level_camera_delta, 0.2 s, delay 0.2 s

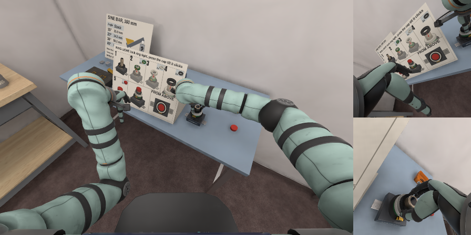R 103 518 454, 0 100 0, 79 0 62, 36, tips 14 15 104, 19 64 105, 3 63 105. L -194 399 341, 0 100 0, 0 0 -100, 81, tips 13 10 103, 18 -89 104, 3 -90 105. Base. Head 0 50. Camera 1463, 0 79 61, 100 0 0

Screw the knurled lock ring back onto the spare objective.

R501500499500500500508t500495500i501505500m500504500 L501500500500500500500 B500500500
